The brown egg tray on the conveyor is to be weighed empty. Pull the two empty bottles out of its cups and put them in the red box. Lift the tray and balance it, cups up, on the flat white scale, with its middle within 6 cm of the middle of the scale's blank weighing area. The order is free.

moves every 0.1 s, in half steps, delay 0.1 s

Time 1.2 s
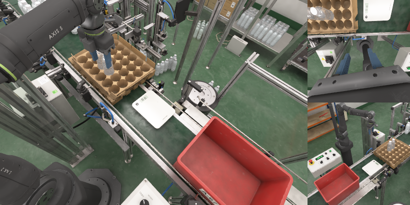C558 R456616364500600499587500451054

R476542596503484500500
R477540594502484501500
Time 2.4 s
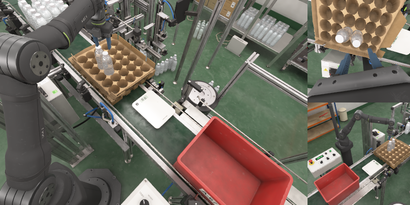C558 R442647420500600500598500481054

R498524506
R499512502
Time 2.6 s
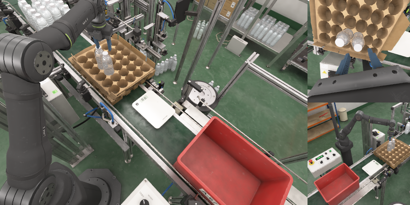C558 R442651421500600500598499481054

hold
hold
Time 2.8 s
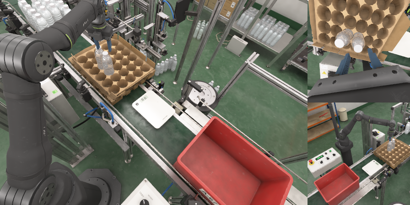C558 R442652422500600500598500481054

R500500500
R502510501
R500524503
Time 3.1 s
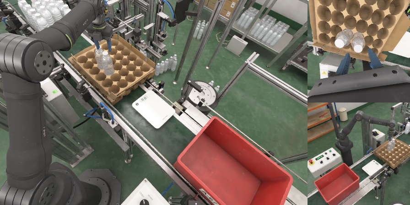C558 R442652422500600500598500481054

R500536503
R500540503
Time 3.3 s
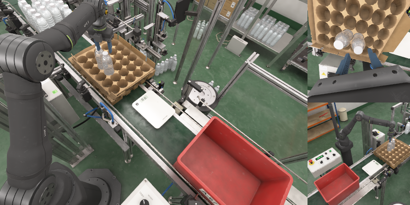C558 R442655422500600500598500481054

R500538503
R500528503
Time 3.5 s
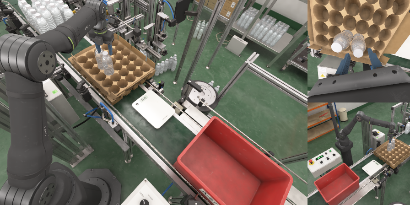C558 R442660422500600500598500481054

R500514503
hold
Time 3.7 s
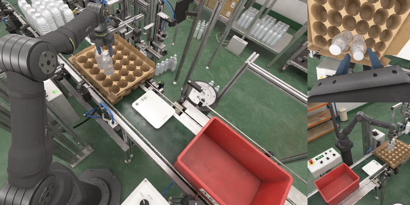C558 R442662423500600500598500481054

hold
R500500500500498500468
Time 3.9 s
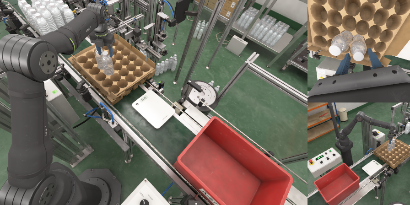C558 R442662423500600500598500481054

hold
hold
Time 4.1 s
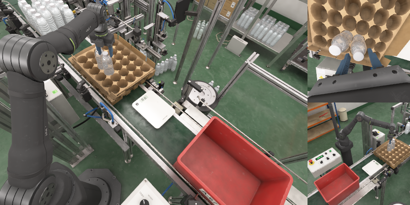C558 R442662423500600500598500482054

hold
hold
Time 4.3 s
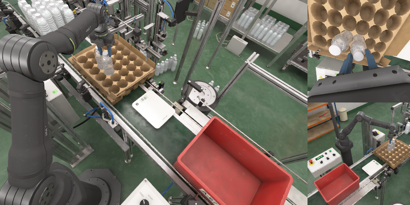C558 R442662423500600500598500482031

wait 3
R500480500
R501458498
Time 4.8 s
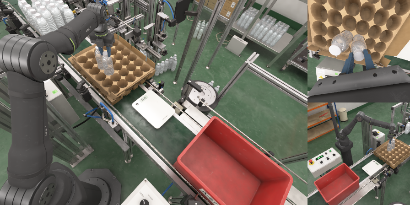C558 R442662423501600500598500482030

R502428497
R506406495
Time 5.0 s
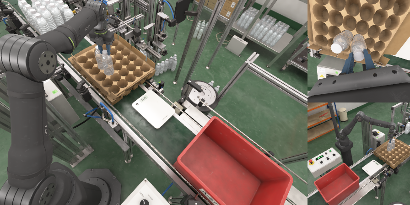C558 R442658422500600500598500482030

R513396489500502500500
R518396481499504502500
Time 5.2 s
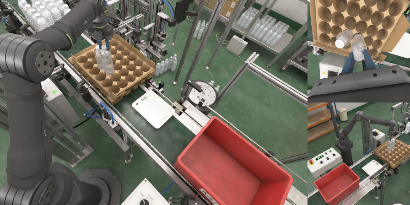C558 R443648422501600500598500482030

R531402468499508502500
R545410454500512500500
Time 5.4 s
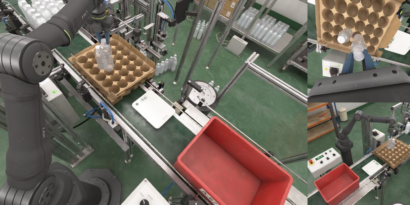C558 R444637420500600500598500481030

R558428440500516500500
R565448431500516500500
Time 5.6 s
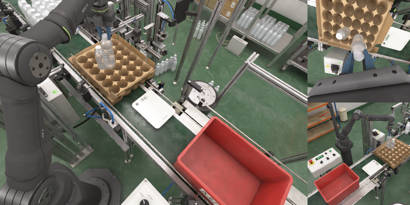C558 R449627415500600500597500477030

R573462422500518500500
R574476420498520499500
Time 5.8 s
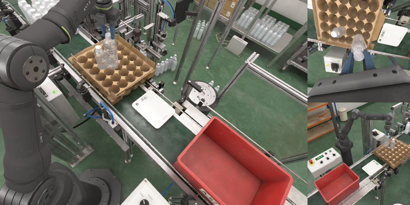C558 R456621408500600500596500471030

R577486420498522499500
R578492418500522500500
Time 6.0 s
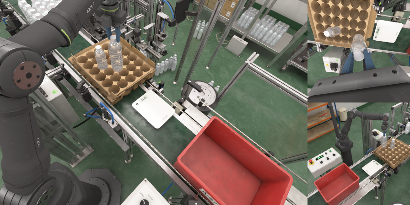C558 R464618400500600500593500464030

R577494417500520500500
R576494419498520499500
